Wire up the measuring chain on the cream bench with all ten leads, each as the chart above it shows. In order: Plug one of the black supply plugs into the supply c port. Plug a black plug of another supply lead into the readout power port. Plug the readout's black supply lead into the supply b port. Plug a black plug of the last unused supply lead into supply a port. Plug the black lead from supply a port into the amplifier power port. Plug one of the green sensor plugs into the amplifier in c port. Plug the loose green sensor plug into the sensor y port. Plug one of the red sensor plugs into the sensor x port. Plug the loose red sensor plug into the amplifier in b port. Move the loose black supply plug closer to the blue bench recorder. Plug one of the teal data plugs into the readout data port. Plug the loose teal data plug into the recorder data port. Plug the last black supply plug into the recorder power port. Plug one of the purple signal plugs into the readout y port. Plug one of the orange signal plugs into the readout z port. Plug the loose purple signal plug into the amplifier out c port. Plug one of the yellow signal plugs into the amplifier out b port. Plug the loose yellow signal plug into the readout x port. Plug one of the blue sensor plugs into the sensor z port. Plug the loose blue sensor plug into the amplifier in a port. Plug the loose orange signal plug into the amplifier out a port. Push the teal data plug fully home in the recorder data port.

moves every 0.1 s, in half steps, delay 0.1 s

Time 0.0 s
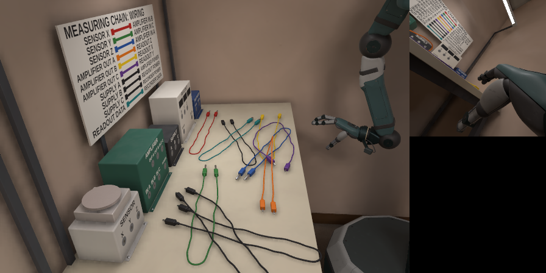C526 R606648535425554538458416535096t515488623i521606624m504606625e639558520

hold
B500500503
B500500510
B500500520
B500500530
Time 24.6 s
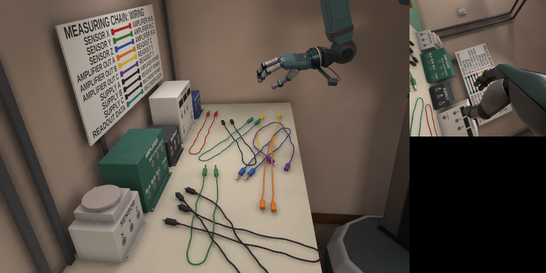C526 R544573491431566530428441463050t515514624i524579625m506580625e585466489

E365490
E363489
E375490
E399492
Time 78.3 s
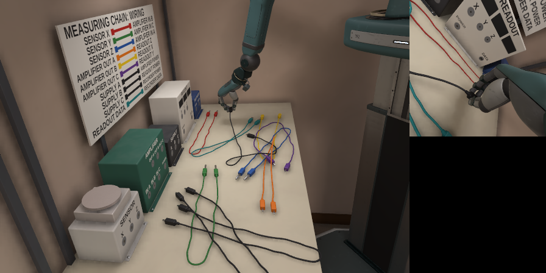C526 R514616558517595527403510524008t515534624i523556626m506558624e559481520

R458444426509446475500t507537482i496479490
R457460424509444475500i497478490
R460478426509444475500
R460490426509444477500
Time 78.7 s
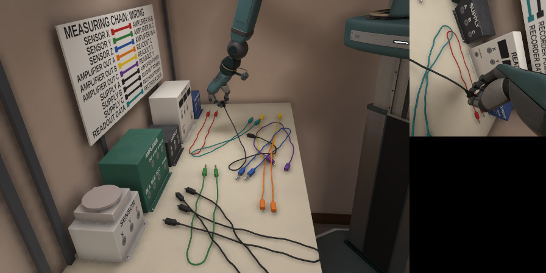C526 R505607543520589542405529484007t516535624i523557626m504557624e555472509

R459498424510444479500t504533484i496478490m502488494
R461504424508444479500t503526489i497481492m502492496
R461510426508444479500t503527488m501491495
R460518426508444481500t503531486i497479491m499489494
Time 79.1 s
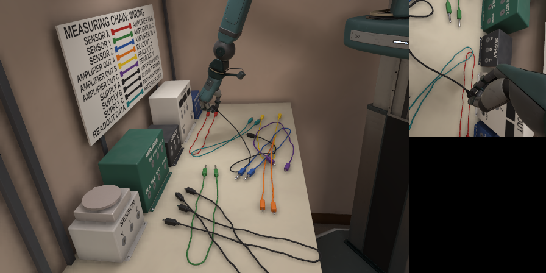C526 R496608528512582555426545450008t516534624i522557626m506557624e549474499

R458526426508444481500t504534483i497477489m499487493
R458536428508444483500t504536482m499486493
R456542434506446485500
R458544446505456487500
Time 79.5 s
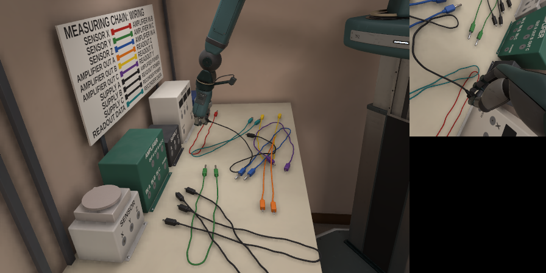C526 R487615513498578563460557428007t515535624i524556626m506558625e543483490

R457546459503466490500
R457546477501478494500
R461544492502490498500
R468536500
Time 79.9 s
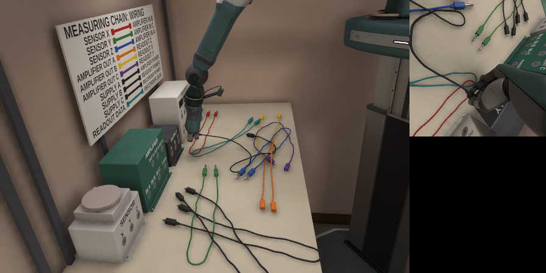C526 R477625508491577563476560424007t515535624i524556626m506558625e540498486

R476526501500500502500
R488514501
R496504500t505533484i495479490m500487493
Rt504526489i496482492m500490495
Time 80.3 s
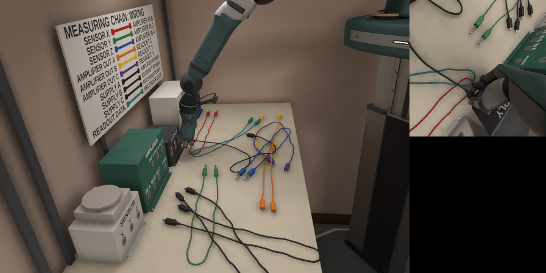C526 R474628508491577563476560424007t515535624i525556626m506558625e540504486

Ri496483492
hold
R498500500500498500500i495484493
R492498503500496498500
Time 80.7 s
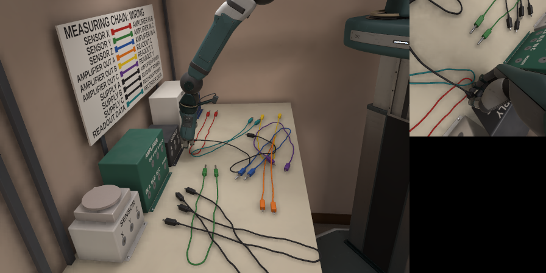C526 R474628508490577563476560424008t514534624i526555625m507558625e540504486

R488498503500494496500
R486498504499494494500
R486498504500494496500
R488500503
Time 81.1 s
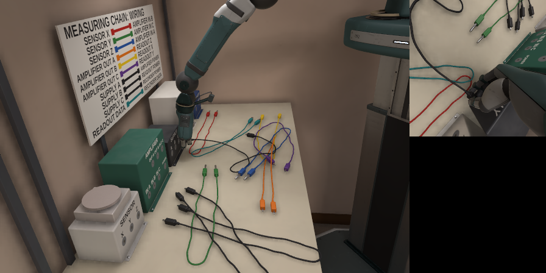C526 R471628509490577563482561423008t514534624i525555626m507558625e540508486

R488498501500500500500
R488500501
R488502501
R486500502t505526489
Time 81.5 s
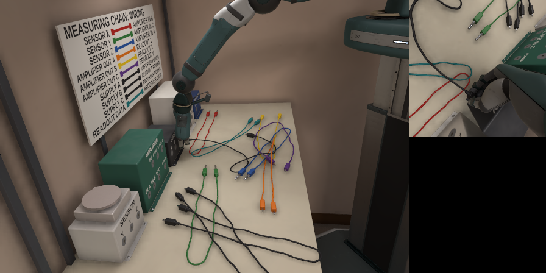C526 R469628509491577563482561423008t515534624i525555626m507559625e540511486

R484496502t506530487i495482492m499488494
R482496504t506533485i494480491m499486493
R478496504t505536482i492479490m498484492
R476496505
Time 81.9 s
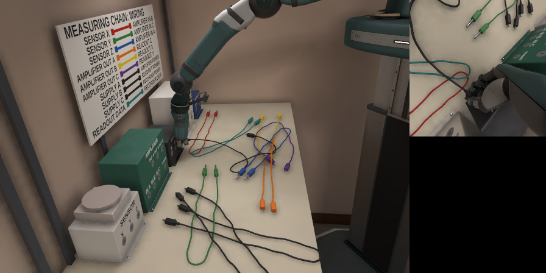C526 R467628509491577563482561423008t517534624i528555626m507559625e540513486

R479496506i491478489
Rt502537481i491481491m500484491
R487496508
R496496504
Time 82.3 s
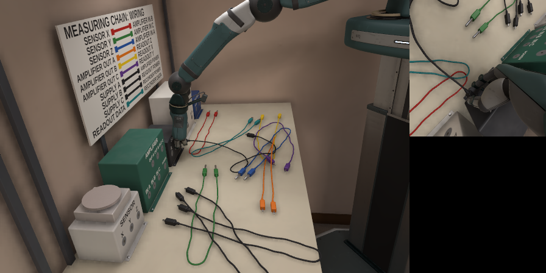C526 R467628509491577563483561422007t518534624i530555626m503558624e540515486

R502496504
hold
R500496502
hold
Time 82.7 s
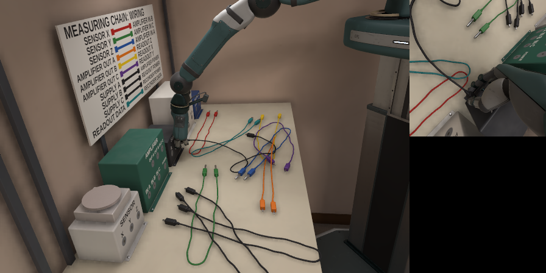C526 R467628509490577563483561423007t516534624i529555626m502558624e540512486

hold
hold
R500496502501506506500
R502496502499510508500
R498496504499508506500
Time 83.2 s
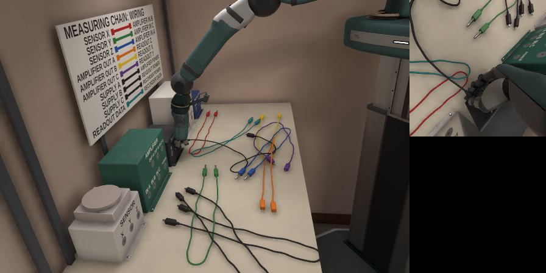C526 R468628509489577563480561423007t515535624i529555625m502558624e540510486

R492496505
R487494506
R483494506
R479494508
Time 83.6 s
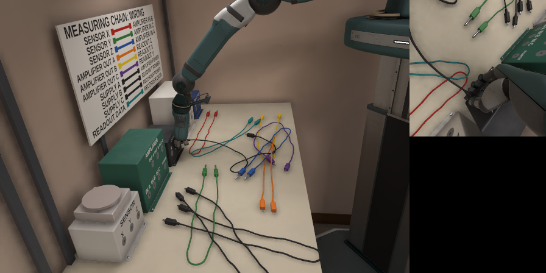C526 R467628509490577563479560423007t515535624i530555625m502558624e540512486

R475494509
hold
hold
R487494508
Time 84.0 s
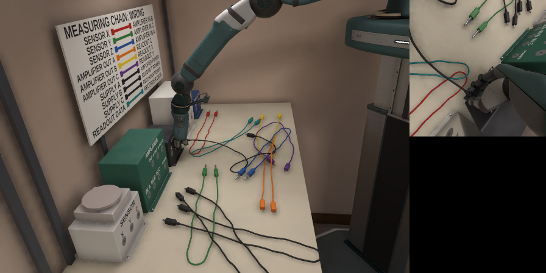C526 R467628509490577563479560423007t516534624i530555625m503558624e540513486

R497496506501504506500
R498496504
hold
hold
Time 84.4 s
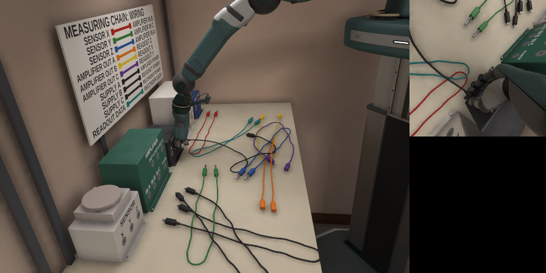C526 R467628509489577563478560423007t515535624i530554625m502559624e540510486

R500500500500500500500
hold
hold
hold
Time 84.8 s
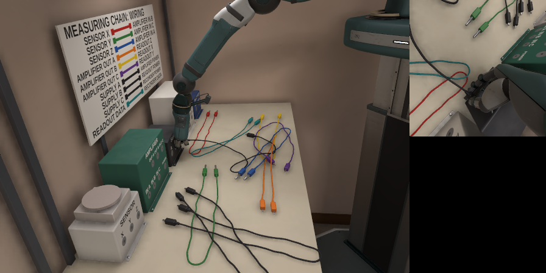C526 R468628509488576563479560423007t514535624i530555625m502558624e540510486

Rt505532485i491484492m503485492
Rt502514496i496494498m502494498
Rt500499500i500501500m500501500
Rt500497500i501502500m499503500
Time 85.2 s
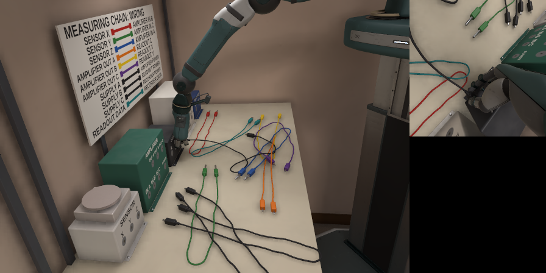C526 R467628509488576563478560423008t515534624i529556626m503559624e540510486

Rt500496499i501504499m499505500
Rt500495500i500511500m500509501
Rt500497500i497509499m502510501
Ri496504500m503510501
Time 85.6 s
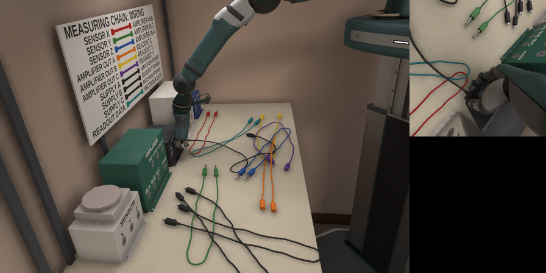C526 R468628509489577563478560423020t515529624i530564625m503565624e540510486

Rt501500500i496499500m502507501
R503502506499498490500i497499501m503501501
R505506511498494478500t500503500i498497500m502498500
R505506509498494480500t500504500i499494500m501495500
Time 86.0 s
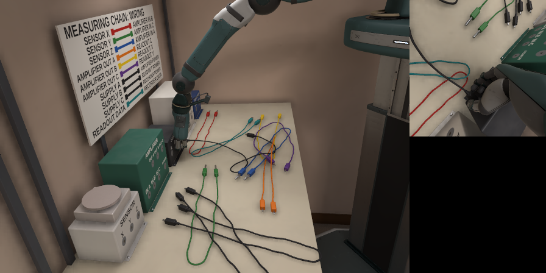C526 R468629510492577563482561423025t515529624i525565626m506572626e541515486

Ri499494500m500495500
R502500500500500498500t500503500i499494500m500495500
Rt500503501i500499500m500495500
Rt500503500m500495500
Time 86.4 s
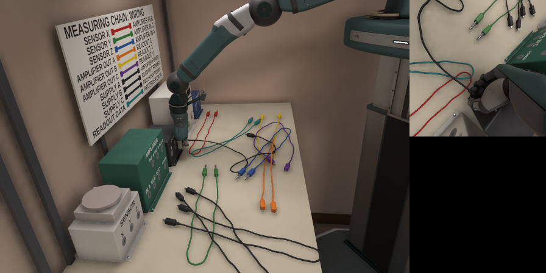C526 R469629511496579562488561422015t515533624i524559626m507566625e541519486

Rt500499500i500500499m500495500
R500498500m500494500
Rt500503499i499497499m500498499
Rt502519494i498490497m499492496
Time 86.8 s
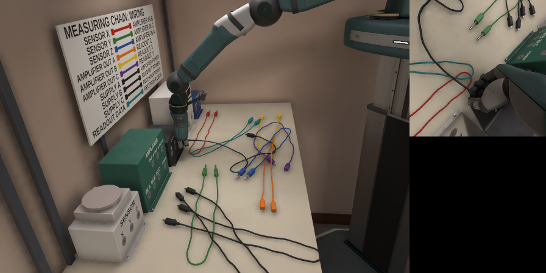C526 R469629511496579562488561422013t515532624i524560625m507561626e541519486

Rt504531486i497484494m499486492
Rt505536482i496480492m499482491
hold
Rt504533483
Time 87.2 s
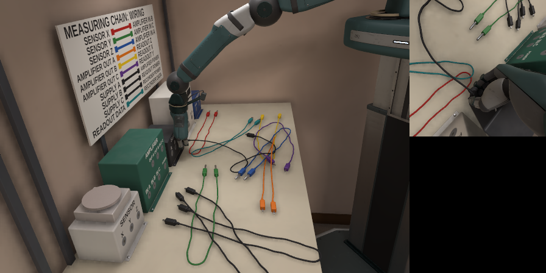C526 R469629511496579562488561422008t515537624i523559625m509560625e541519487

Ri498480491m496483491
hold
hold
R498500500500502500500
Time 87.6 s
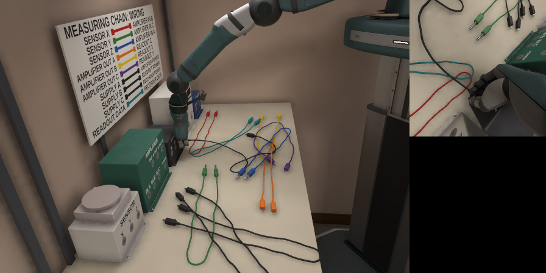C526 R469629511496579562488561422008t515536624i525558625m508560625e541519487

R496500500
R492500501
R488500501
R484500504
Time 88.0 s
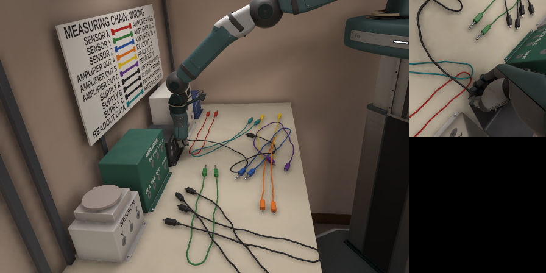C526 R468629511497579562487561422008t516536624i525558625m508560625e542521486

R482498504
R480498504
R478496504
Rt502534482i495481492m497484492
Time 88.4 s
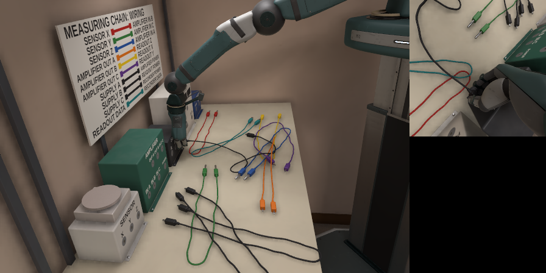C526 R467630511498579562487561422008t518537624i526559626m508560625e543526486

hold
R494498503
R506498499
R508498499
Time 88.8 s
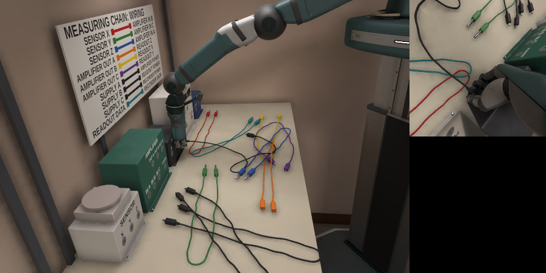C526 R467630511497579562487561422008t520537623i526559626m507560625e542523486

hold
R504498500
hold
Rt502526488i495485494m499487493
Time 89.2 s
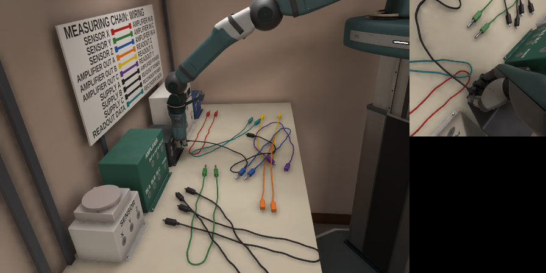C526 R467629511497579562487561422008t518537623i526559626m506560625e542522486

R500498502500502500500t500509497i498495498m500495498
R496496504t500499500i501501500m500501500
R496496502500502502500t500497500i501503500m500503500
Rt500495500i501504500m500504500
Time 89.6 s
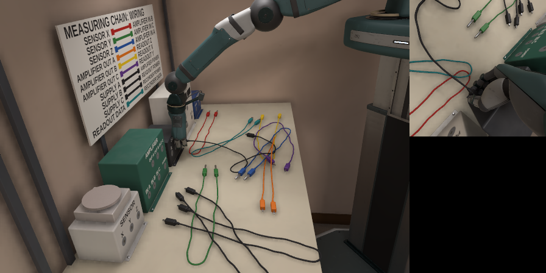C526 R467629511497579562486561422011t519536624i526562626m507563626e542522486

Rt498492500i499505499m500505499
Rt498494501i498504499
Rt497496501i498501500m500500499
R500500500m500498500
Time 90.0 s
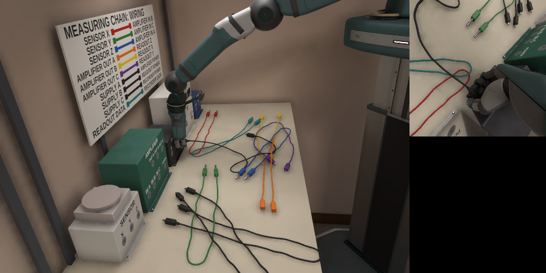C526 R467629511497579562485561422024t517528624i524567625m507568625e542522487

R500498500
R507488491500498500500
R516476482t500498500i500502500m500502501
R533462472m500502500
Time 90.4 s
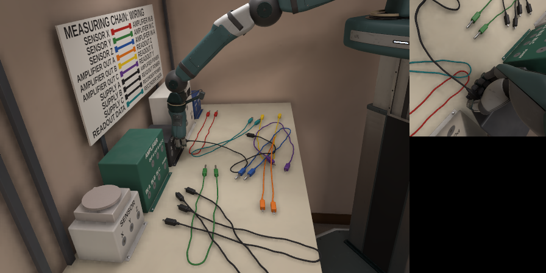C526 R468626509496579562486561422024t515527625i524567626m507567625e540514486

R548454462500502502500
R560456443499510508500t500499500
R562466423497520512500
R552480404494532519500
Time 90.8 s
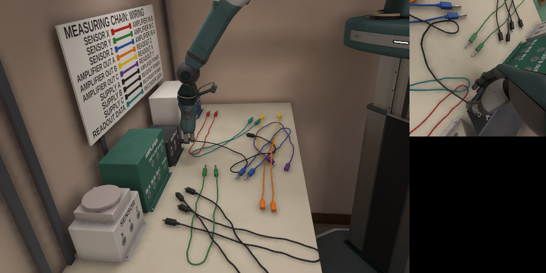C526 R480617497495579561476559423028t515526625i524568626m507568625e540489481

R538494391489540523500
R520502387483544526500
R501504387479544529500
R488504391475544527500
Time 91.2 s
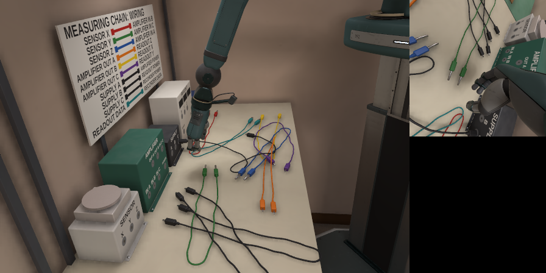C526 R485617474497585552442541430028t515526625i524568626m507568625e541481469

R476502394471544525500
R466506397466542524500
R461510404464540524500
R463518422468532520500
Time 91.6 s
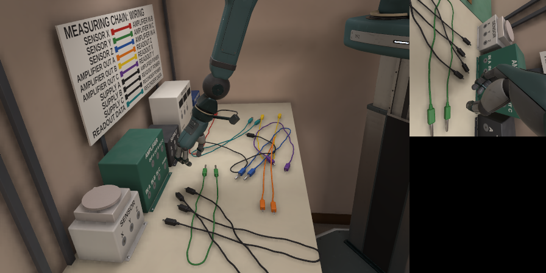C526 R478619451495595531417513446028t515526625i524568626m507568625e541485458

R469526439474524515500
R479532460483516508500
R487532477491508505500
R495520489
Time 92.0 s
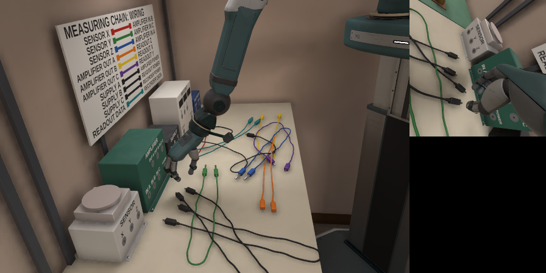C526 R473625442491598519410500457028t515526625i524568626m507568625e540493454

hold
R500500500500500500500
hold
R502502500t500499500i500501500m500501500
R508514501
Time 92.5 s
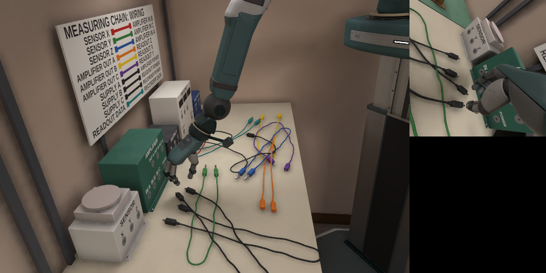C526 R473626441491598518410499457028t515525624i524569626m507569625e540494454

R516528502
R519540504
R517544504
R510538501
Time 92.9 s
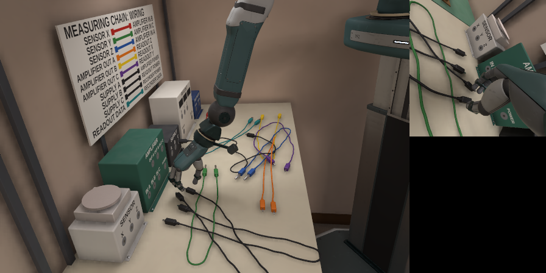C526 R476633442491598518410500457030t515525624i524569626m507569625e539500454

R504530500
R502518500
hold
R502506502i500501500
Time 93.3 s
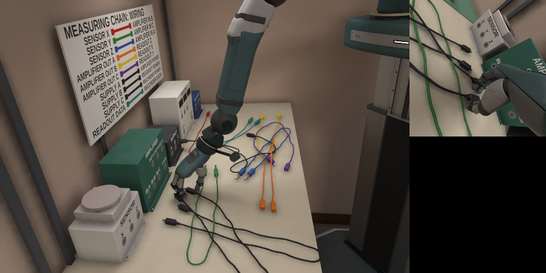C526 R476637442490598518410499457029t515525624i524568625m507569625e539504454

Rt500506500i500495500m500495500
hold
Rt500505500i500495500m500495500
Rt500505500i500494500m500495500
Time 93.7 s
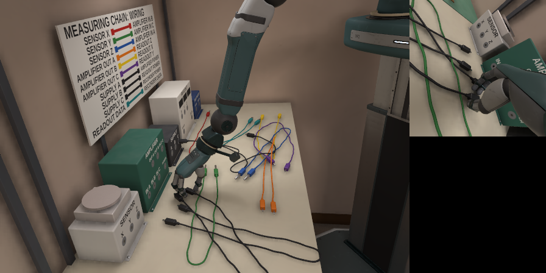C526 R476637441490598518410499457020t515530625i524565626m507565625e539504454

Rt500505500i500494500m500495500
Rt500505500i500493500m500495500
Rt500500499i500493500m500501500
Ri500492499
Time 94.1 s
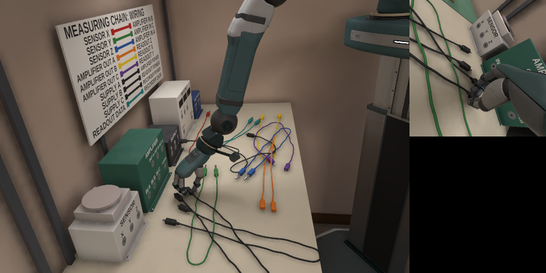C526 R476637441490598518410498457012t515533625i524560626m507561626e539504454

Ri500492499m500501499
Rt500508498i499495498m500495498
Rt503523493i497490496m499489496
Rt505535485i496484493m499484493
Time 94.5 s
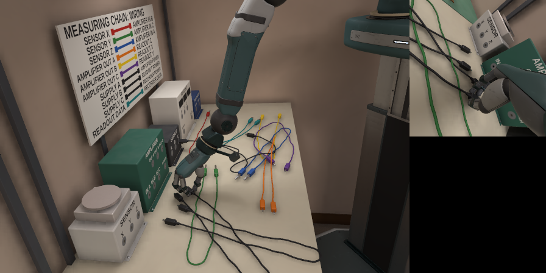C526 R476637441490598518410499457010t515534624i524556626m507560625e539504454

Rt505537482i496481491m499483492
Ri496480491
Rm497483491
Rt507536481i494483492
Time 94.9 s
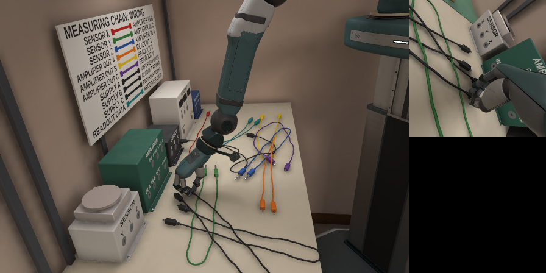C526 R477637441490598518410499457008t512535624i520556626m507559624e539504454

Ri499480491m498484492
hold
R500500500500500500500
hold
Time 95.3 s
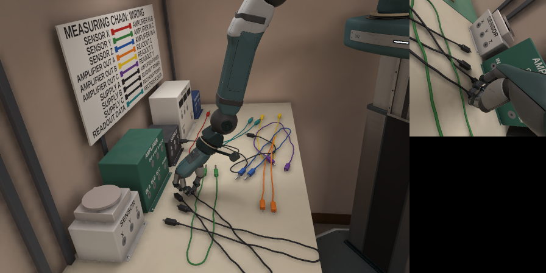C526 R476637442490598518410499457008t515534624i525556626m503558624e539504454

hold
hold
Rt504533485i495482492m502486493
Rt502516495i497492497m501494498
Rt500499500i499501500m499500500
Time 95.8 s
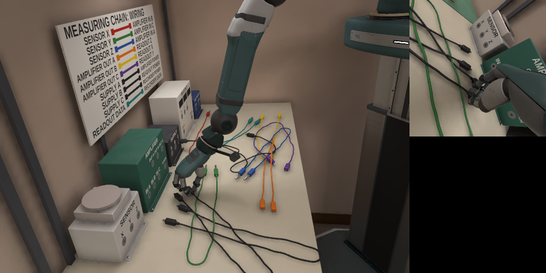C526 R476637442490598518410499457008t515534624i527555626m505558624e539504454

R500502500t501498500i499503500m499502500
Rt501496500i500505500m499504500
Rt501492499i501514500m500512500
Rt500492499i500515499m501510500
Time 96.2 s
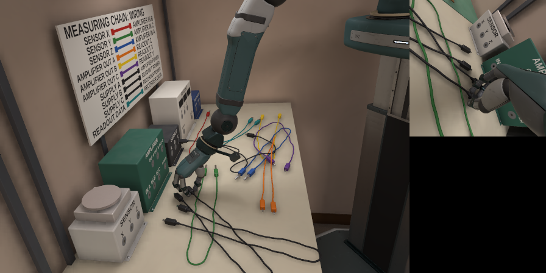C526 R476637441490598518410499457015t515530624i525559625m503562625e539504454

Rt500496500i500513499m502504500
Ri498508499
R497502508i498500501m502499501
R494504519502502498500t500503500i499500501m501499501
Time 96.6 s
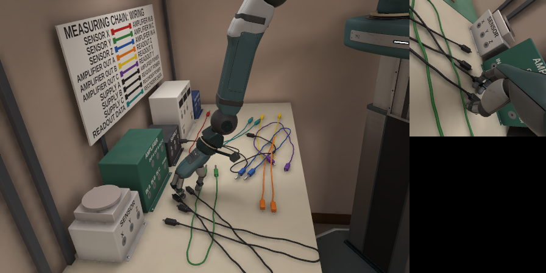C526 R476637442490598518410499457032t515524624i525574624m505568625e539504454

R494504519t500505500i500497501m501496500
R497506510500502498500i500496500m500495500
Rt500504500i500495500m500495500
Rt500504500i500495500m500495500
